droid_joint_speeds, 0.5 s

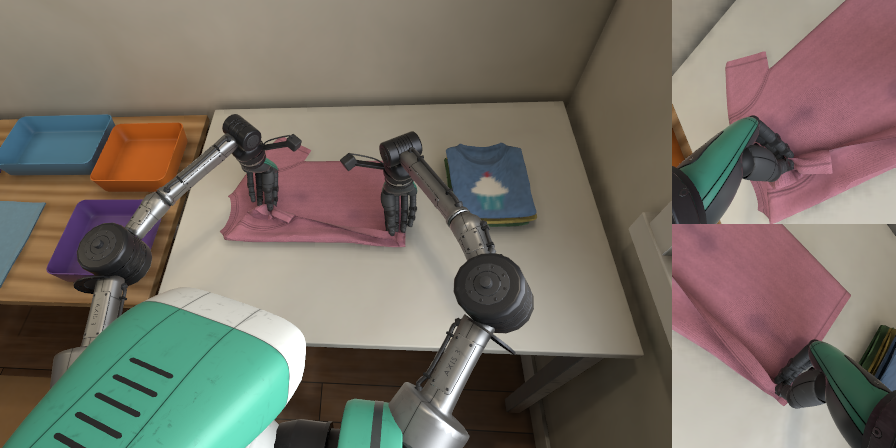R joints -45 147 61 71 114 -84 27, 611 -202 814, -62 -4 -78, 78 5 -62, 0, tips 13 39 125, 20 51 126, 4 51 125, -12 47 122, -28 49 109. L joints 117 18 -86 56 88 -94 42, 656 89 817, -54 -3 -84, -84 -6 54, 0, tips 14 -39 125, 21 -52 126, 5 -51 125, -12 -47 122, -28 -49 109. Torso joints 82. Base. Camera 89 -221 1642, 53 15 -84, 13 -99 -9

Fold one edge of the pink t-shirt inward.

[-0.01, 0.00, 0.00, -0.01, 0.00, 0.01, 0.00, 1.00, 0.000, 0.000, 0.000, 0.000, 0.000, 0.000, 0.000, 0.000, 0.000, 0.000, 0.000, 0.000, 0.000, 0.000, 0.000, 0.02, 0.00, -0.06, -0.01, 0.05, 0.03, 0.00, 1.00, 0.000, 0.000, 0.000, 0.000, 0.000, 0.000, 0.000, 0.000, 0.000, 0.000, 0.000, 0.000, 0.000, 0.000, 0.000, 0.003, 0.000, 0.000, 0.000]
